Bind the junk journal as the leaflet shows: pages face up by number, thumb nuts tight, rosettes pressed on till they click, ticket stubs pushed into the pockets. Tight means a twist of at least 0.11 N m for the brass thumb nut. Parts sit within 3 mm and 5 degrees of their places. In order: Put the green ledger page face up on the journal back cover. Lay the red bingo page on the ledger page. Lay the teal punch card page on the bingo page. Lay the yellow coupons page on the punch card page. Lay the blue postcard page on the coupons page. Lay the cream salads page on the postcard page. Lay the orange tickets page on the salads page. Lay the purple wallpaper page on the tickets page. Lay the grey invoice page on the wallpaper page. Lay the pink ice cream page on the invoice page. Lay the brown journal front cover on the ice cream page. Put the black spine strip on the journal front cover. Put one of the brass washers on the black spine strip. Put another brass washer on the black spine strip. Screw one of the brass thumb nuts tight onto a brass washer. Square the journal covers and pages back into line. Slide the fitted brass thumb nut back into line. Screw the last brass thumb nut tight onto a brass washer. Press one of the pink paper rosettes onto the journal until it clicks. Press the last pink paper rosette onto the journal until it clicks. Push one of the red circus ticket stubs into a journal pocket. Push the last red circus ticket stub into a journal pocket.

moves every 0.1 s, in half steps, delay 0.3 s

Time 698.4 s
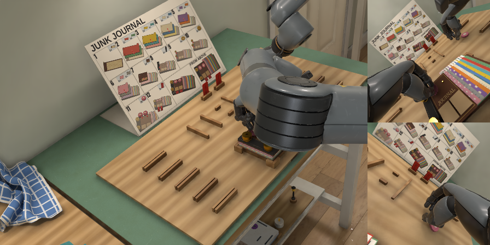C537 R537684528498600500428499570014t517531624i525562624m506562624r487540567e622582535 L523676468502600498560497420002t517462624i524444624m506444625r487460567e525592368

L500504500
L500506500
L500508500
hold
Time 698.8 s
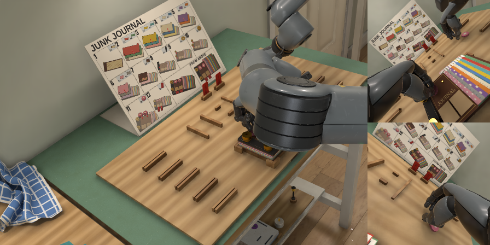C537 R537684528498600500428499570014t517531624i525562624m506562624r487540567e622582535 L523676468502600498560497420002t517462624i524444624m506444625r487460567e525592368

L499510498
Lt500501500e501498504
L499512498
L500514500
hold
L499514498m500499500
